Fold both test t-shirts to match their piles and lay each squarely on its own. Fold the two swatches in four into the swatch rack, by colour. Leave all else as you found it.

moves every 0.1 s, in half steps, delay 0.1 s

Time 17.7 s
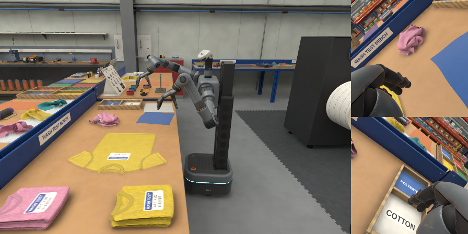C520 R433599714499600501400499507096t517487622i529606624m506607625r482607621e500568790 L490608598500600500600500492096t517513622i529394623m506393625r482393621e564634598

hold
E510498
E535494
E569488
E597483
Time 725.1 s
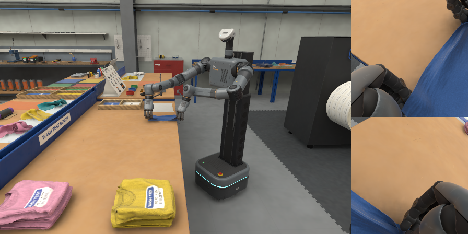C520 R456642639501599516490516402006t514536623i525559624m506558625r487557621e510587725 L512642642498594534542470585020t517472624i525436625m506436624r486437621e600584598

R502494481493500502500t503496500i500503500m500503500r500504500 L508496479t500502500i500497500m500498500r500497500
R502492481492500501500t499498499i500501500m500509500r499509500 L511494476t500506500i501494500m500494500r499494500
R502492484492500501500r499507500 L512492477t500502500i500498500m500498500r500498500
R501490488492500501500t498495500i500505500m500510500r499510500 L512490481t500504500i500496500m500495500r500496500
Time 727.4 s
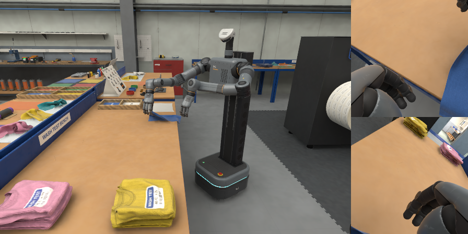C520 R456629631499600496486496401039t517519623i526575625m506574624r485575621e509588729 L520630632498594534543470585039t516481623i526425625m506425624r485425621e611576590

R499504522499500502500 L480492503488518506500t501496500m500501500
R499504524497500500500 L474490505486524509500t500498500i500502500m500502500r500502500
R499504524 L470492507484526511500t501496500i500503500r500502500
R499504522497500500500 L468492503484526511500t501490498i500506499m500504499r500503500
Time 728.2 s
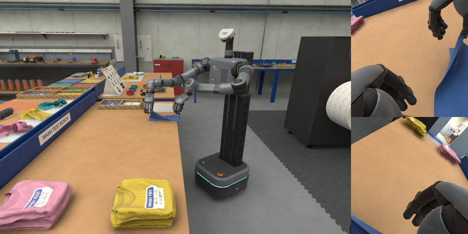C520 R456631640498600494486494401039t517519623i526575625m506574624r485575621e509592738 L508627633494599515573494568026t517473623i525432624m506429624r485431621e605574592

R500508503 L458500509489526512500t501489497i499506498m500504499
R499510502497500500500 L457502510490526513500t500497500i500504500m500504500r500504500
R498512499 L454504515492526511500m500504501r500503500
R498512499 L449506522492526511500t499502502i500501501m500503501r500504500
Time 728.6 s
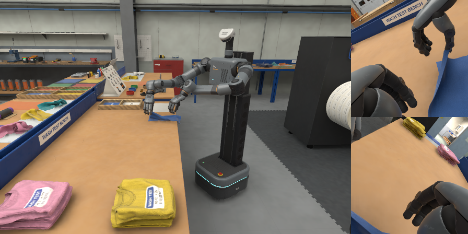C520 R455633640498600492486491401039t517519623i526575625m506574624r485575621e510593739 L499628635488599508585506553017t517468622i525436624m506433624r486435621e601574593

R499512502497500500500 L448508523492528511500t500499501i500503500m500505500r500503500
R499514502 L448510523492528511500t500497501i500505500m500506500r500505500
R499512502 L452508524493526512500t500496500m500505500e475502516
R500512500497500500500 L458510523493526512500t501492498i500504499m500502499r500504500
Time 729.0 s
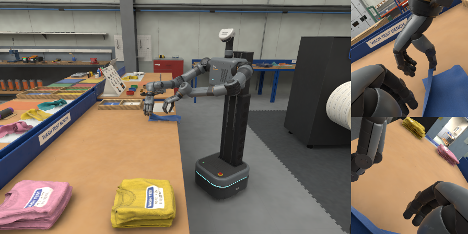C520 R455636640498600490486490401039t517519623i526575625m506574624r485575621e511595739 L487630640482598505593515533012t517468624i525439625m506439625r486440621e595575597

R498514499 L464512518493522510500t502482494i499509497m500505498
R498516496497500500500 L468518516492518507500t500497500i500504500m500505500r500504500
R498516489497500500500 L470522513492514504500t499502502m500503501r500505500
R498518483497500500500 L474526511490510503500t499503502i500501501m500503501r500505500
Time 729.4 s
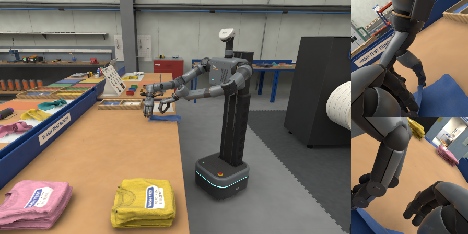C520 R455639640497599488486488402039t517519623i526575625m506574624r485575621e511596739 L479633643477597502596522517000t517459622i524445624m506444624r487444621e591576601

R499514482497500500500 L480528507490508503500t500499501i500504500m500504500
R501510486496500502500 L486526505493508502500t500496500r500502500
R500506490 L492522504496504502500t501493498i500504499m500502499
R501504496 L495520504t502482493i499510496m500505498
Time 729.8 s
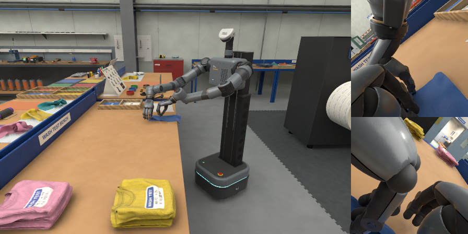C520 R454642636497599486487486402039t517519623i526575625m506574624r485575621e512596736 L475639645476597498597524510000t517459624i524447625m506448624r487448621e587579605

R501502496 L496520502t504472486i499516492m500508496
L496522502t505470484i499518491m500509495
R500502497 L497520500t505472485
L497516500
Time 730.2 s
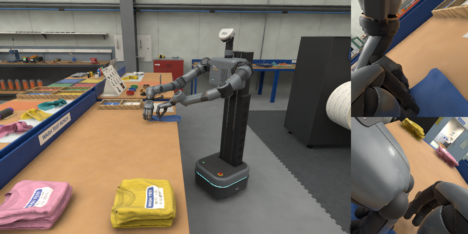C520 R454643635497599486487485402039t517519623i526575625m506574624r485575621e512596735 L474643645476597497596524510000t516454622i524448624m506449624r487448621e586582607

L499514502m500508496
L500510500
R500502500
Lr500504500
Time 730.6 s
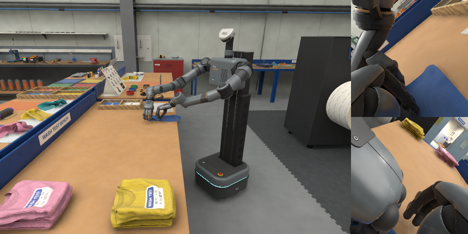C520 R454643635497599486487485402039t517519623i526575625m506574624r485575621e512596734 L474646645476597497596525510000t516454622i524448624m506449624r487448621e586584608

hold
hold
R503498500 L502502501
hold
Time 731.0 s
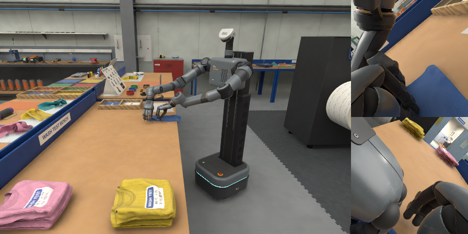C520 R455643635497599486487485402039t517519623i526575625m506574624r485575621e513596734 L474646645475597497596525510000t516454622i524448624m506449624r487452621e586584608

R499500502 L502504501
R497500500 Le498496499
R496498499 L500506500
R494498501498500499500
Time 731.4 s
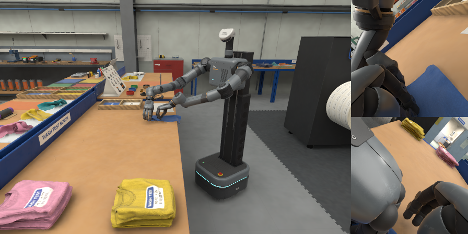C520 R454643635497599486487485402039t517519623i526575625m506574624r485575621e513596734 L474646645475597497596525510000t516454621i524448624m506449624r487452621e586584608

R492498501
R490498500497500500500
R486496499
R483496500
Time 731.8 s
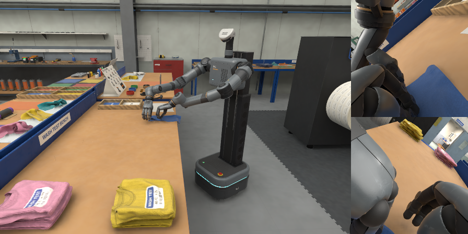C520 R453643635497599484487484402039t517519623i526575625m506574624r485575621e512595734 L474646645475597497596525510000t516454621i524448624m506449624r487452621e586583608

R481494498497500500500
R481494498
R483494500
R486494499
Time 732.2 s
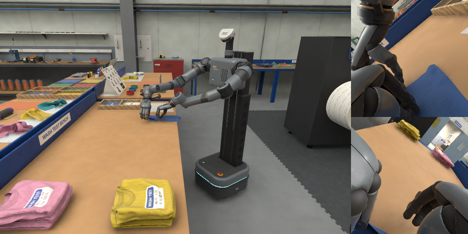C520 R449641635497598483487483402039t517519623i526575625m506574624r485575621e511593731 L474646645475597497596525510000t516454621i524448624m506449624r487452621e586583608

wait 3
Rt499500500
hold
R497502500
hold
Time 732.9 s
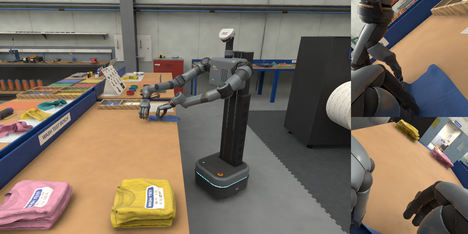C520 R447641635496598483487483402039t517518624i526575625m506574624r485575621e511592730 L474646645475597497596525510000t516453621i524448624m506449624r487452621e586583608

R497500500
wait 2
Rt498501500
hold
R496498499498500499500
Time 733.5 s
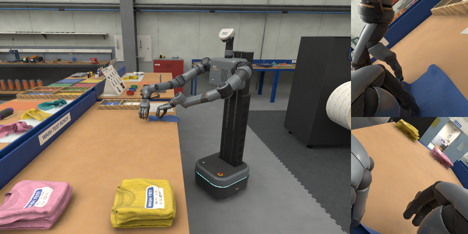C520 R447641635496598483487483402039t517519624i526575625m506574624r485575621e511592730 L474646645475597497596525510000t516453621i524448624m506449624r487452621e586583608

R493498500
R490496500497500500500
R487494500
R486494499499500502500
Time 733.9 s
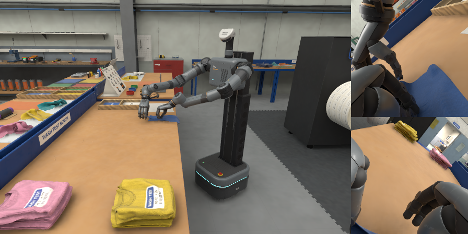C520 R446640635497598481486481403039t517519624i526575625m506574624r485575621e511591729 L474646645475597497596525510000t516453621i524448624m506449624r487452621e586583608

R487494498t500500499
R488496499497500500500t501500500
R490494500
R490496500
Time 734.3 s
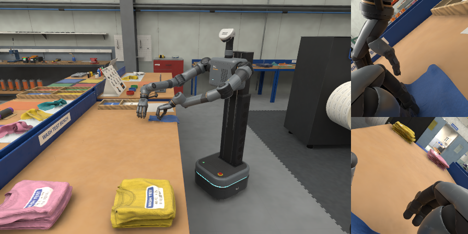C520 R442639635496598480487479403039t516519623i526575625m506574624r485575621e510589727 L474646645475597497596525510000t516453621i524447624m506449624r487452621e586583608

R491496498498500499500
hold
hold
hold
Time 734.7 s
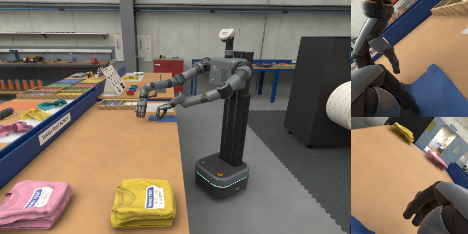C520 R441638635496598479487479403039t516519624i526575625m506574624r485575621e510588726 L474646645475597497596525510000t516453621i524447624m506449624r487452621e586583608

R499494504500502500500 L501496498
R499484512498506499500 L501486498
R502474521496508499500 L500472500t504482491i499513494m500505497r500498500
R504470528496512499500e495516556 L500462503t502497498i500504498m500500499r499494500
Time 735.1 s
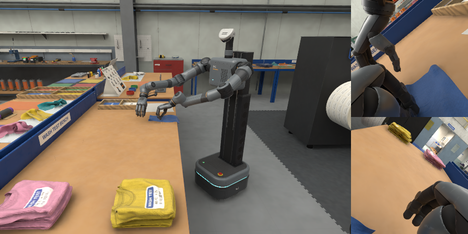C520 R441636636496598478484478404039t516519624i526575625m506574624r485575621e510589729 L474644645476597497596525510000t516454621i524447624m506449624r487452621e586583608

R509468532497512498500 L503460502t501509502i500496500m500494500r499491500
R511470536495512496500t500499500m500501500r500501500 L506464499i500497500m500495501r499494500
R514472541492516497500 L511466496505504504500t500510502i501494501m500492501r499493500
R522474547491522498500i500501500 L520464487507510508500t500505501i500497501m500496501r500496500
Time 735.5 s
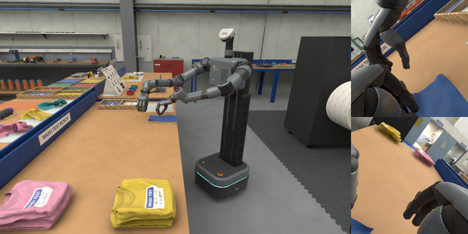C520 R443629643495597475474475407039t516519624i526575625m506575624r485575621e509593741 L475636645475597498596525509001t517461623i524444624m506444624r487444621e586579605

R535474556488524499500 L538464476509512512500t500507500i501494500m500494500r499493500e552486454
R549474564486524499500t500499500i500501500m500501500r500501500 L556466465510512513500t500502500i500498500m500499500r500498500
R561478568486524499500i500501500 L568470456510512513500t500507500i501494500m500494500r499494500
R567482568488524499500i500501500m500501500r500501500 L573472452510514513500t500502500i500498500m500498500r500498500
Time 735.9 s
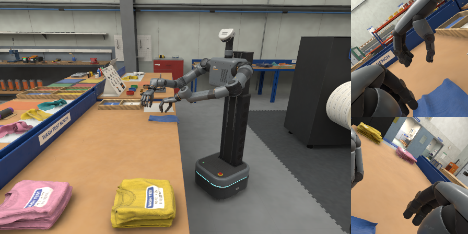C520 R451623656490594468458467416041t516518624i526576625m506576624r485576621e516601760 L484629640467594506594533503012t517467624i525439625m506439625r486438621e598576596

R570488557488524499500 L574480458512514511500t500507500i501493500m500493500r499494500
R571492546487524500500t501498500i500501500m500501500r500501500 L571486468512512511500t500502500i500498500m500499500r500499500
R572498534486522502500 L563494482510512513500t500507500i501494500m500494500r499494500
R575504524488522503500t500498500i500501500m500501500r500501500 L558502493508510513500t500502500i500499500m500498500r500498500
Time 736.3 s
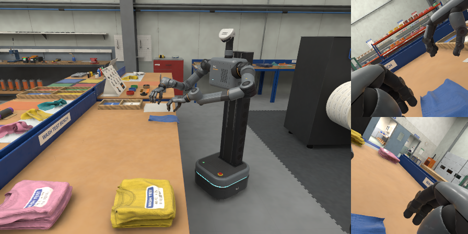C520 R466620667484591461444459428043t517517624i526577625m506577624r485577621e531611775 L499624632459590517591542497022t517473624i525433625m506434625r486434621e618576588

R580508517488522506500i500501500r500501500 L556508499506508515500t500506500i501494500m500494500r499494500
R585510517488520509500i500501500m500501500r500502500 L554512501505508516500t500502500i500499500m500499500r500499500
R590510513488520509500i500501500m500501500 L554518498504508515500t500505500i500495500m500495500r500495500
R593512510488520509500t500499500i500501500m500502500 L551520498505508514500t500502500i500499500m500498500r500499500
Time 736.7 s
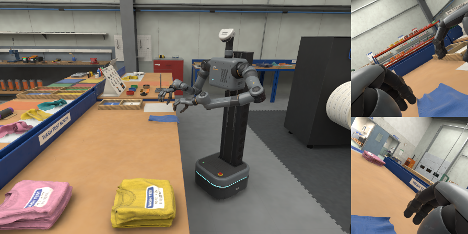C520 R484621672473585456436449442046t517516624i526578625m506578624r485578621e554622778 L510625632451584523585552493032t516477624i526429625m506429625r485429621e635584589

R592514507488520509500i500501500 L548522499506508515500t500505500i500495500m500495500r500495500
R588516503488520509500t500498500i500502500r500501500e655498474 L544522498506508515500t500502500i500498500m500499500r500498500
R582518501488520509500e640482480 L538524499504506515500t500504500i500496500m500496500r500496500
R576520499488520509500m500501500r500501500e631468479 L532524501504506515500t500502500i500499500m500499500r500499500
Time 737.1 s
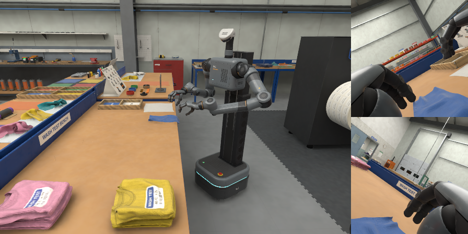C520 R502623673460579453432440458048t517514624i526579625m506579624r485579621e587625774 L521629631444577529579561490040t516481624i526425625m506425625r485425621e650595597

R564522498490516507500e623460470 L523522502503506512500t500504500i500497500m500497500r500497500
R552522497492512507500e608456463 L516520502503504510500m500498500
R532518494e547478490
Re480504527 L502504501502500501500
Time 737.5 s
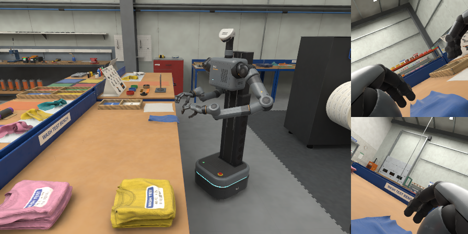C520 R515626674450573454431434471050t517514624i527580625m506580624r484580621e614617768 L525634632438571533573568489046t516485624i526422625m506422625r485422621e657603605

R500506497e444516548
R497504500500500500500e433516552
Re430512550 L500500500
R506502499e439508542 L503502500i500499500m500499500r500499500
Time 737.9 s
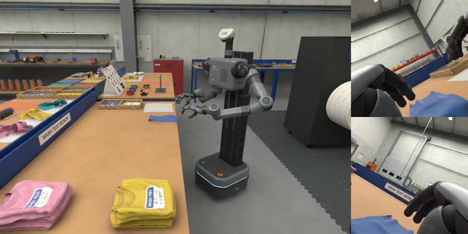C520 R515627673450573453431434471050t517514624i527580625m506580624r484580621e605619776 L525634632438571533572568489047t516485624i526422625m506421625r485421621e657604606

R518512496499504504500e480500520 L505508504500500503500
R533524492497508508500t500499500i500501500r500501500e512494504 L508514509501500506500t501501500i500498500m500499500r500498500
R538530489497510508500 L513516512501500508500i500499500r500499500
R538534486497508508500m500501500 L512518514501500508500t500502500i500499500m500499500r500499500
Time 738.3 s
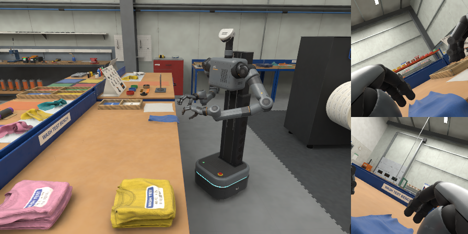C520 R520631672445570455432431474050t517513624i527580625m506580624r484580621e599619781 L526636633436569533571570489049t517486624i527420625m506421625r484420621e659606609

R529536484497508508500 L508518516501500506500t500501500r500499500
R522538484497508508500 L504518518501500506500t500501500i500499500m500499500
R515530486497506508500 L502514514501500506500
R510522490499504504500 L503510510
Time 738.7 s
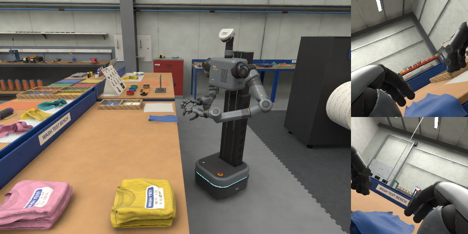C520 R526638669438566457435426480051t516513624i527581625m506581624r484581621e598620780 L528640637433566534567574490051t517487624i527420625m506420625r484419621e661612616

hold
R501502498500500500500
R500500500
hold
L499502502
R501500506 L492508497499496502500
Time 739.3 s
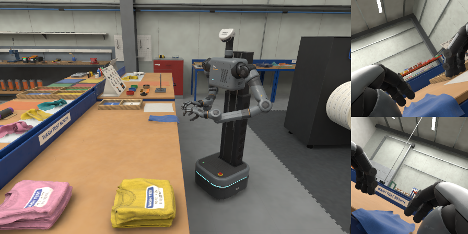C520 R526640668437565457436425482051t516513624i527581625m506581624r484581621e596621779 L528640638432565534566574490051t517487624i527419625m506419625r484419621e661613618

R502498511501498498500 L486514492497494500500t500498500i500501500m500501500r500501500
R502498517 L480518490494492501500t500499500
R503498520503498500500m500499500 L474522488494490501500r500502500
R504498521503496500500 L471524488494488501500t500495500i500503500m500502500
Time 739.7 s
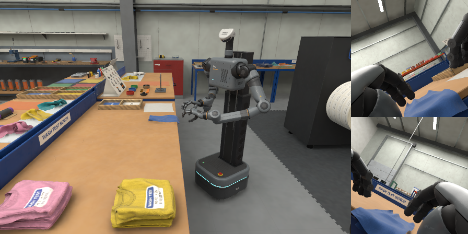C520 R527640670438565457436426481051t516513624i527581625m506581624r484581621e597620781 L525643636430565530566574491050t517486624i527420625m506420625r484420621e659616621

R505498524502496497500t500502500i500499500m500500501 L473522490493488500500t500498500m500502500r500502500
R505500524502498497500t500501500m500499500 L473518492493488500500t500495500i500503500
R505500524503498500500t500501500r500499500 L475512494494488501500t500493499i500504499m500503499r500502500
R505500524503498500500 L475506496496490502500t499500500i500501500m500501500
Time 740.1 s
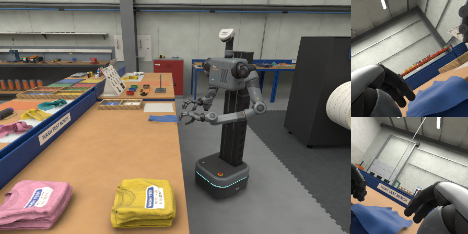C520 R528640675440567457435427478050t517514624i527580625m506581625r484581621e597617787 L519648634428566521567574493044t517483624i526423625m506422625r485422621e655621627

R503498522501496498500t500501500 L477502500496494502500t500503500i500499500
R503498522501496498500 L478502499
R503496522501498498500r500499500 L480500497
R503498522503498500500i500499500 L480500497
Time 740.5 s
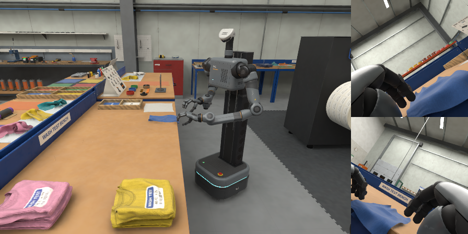C520 R529639680441568456435428475049t517514624i527580625m506580624r484580621e597613792 L514649633427566516566575495043t517483623i526423625m506423625r485423621e650624631

R502498521503498500500 L481500498
R502498521504498498500t500505500i500498500m500499500 L483500500
R502498521502496497500t500501500i500499500e506480519 L484502501
R502500517t500499500 L487500500
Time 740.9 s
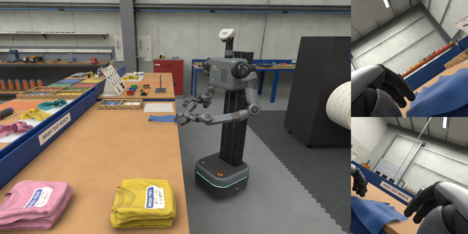C520 R529639685443570457435429472047t517515624i526579625m506580624r485579621e597610797 L510649633427566516566575495044t517484623i526423625m506423625r485423621e646624630

R502500511t500498500 L493500500
R501500506 L496500499
R500500503502500501500
hold
